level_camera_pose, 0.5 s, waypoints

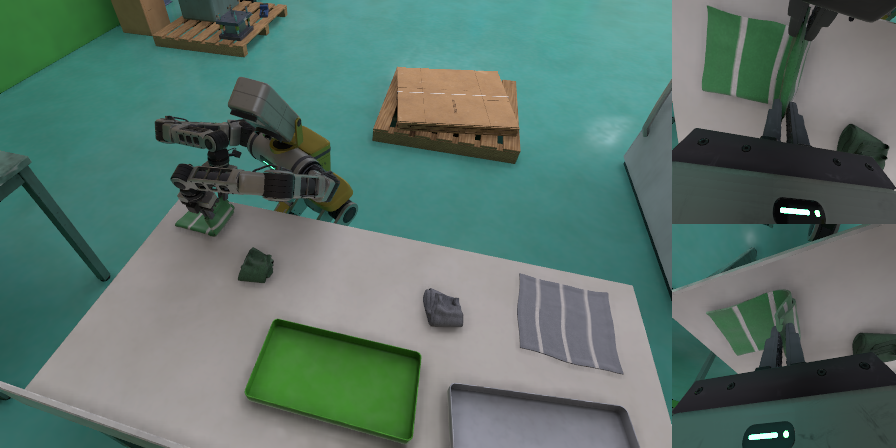R -404 927 985, -8 98 -19, 95 1 -32, 7. L -434 927 894, 5 98 21, 95 2 -31, 8. Base. Camera 1822, 0 74 68, 100 0 0
R399732496492598481595501468007 L392732474505598521595502469008 B500500500

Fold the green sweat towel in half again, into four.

R376738505493598480595500468008 L368738481505598520595502469007
